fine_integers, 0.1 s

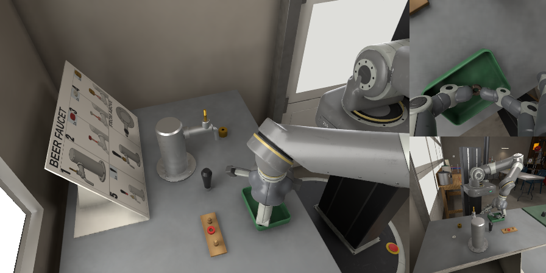R 358 21 16, -15 -16 -98, -67 -71 21, 11, tips 0 -21 159, 30 109 169, 0 14 161, -30 109 169. Camera 647 355 678, -25 -67 -70, -91 41 -6
35825,2120,1569,27328,-10837,-1163,1138,0,-2079,15870,3034,10947,16867,0,1390,16054,-3034,10884,16850

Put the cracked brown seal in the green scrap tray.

35832,2137,1579,27320,-10878,-1165,0,0,-1757,15727,3034,10861,16902,0,909,15791,-3034,10916,16830
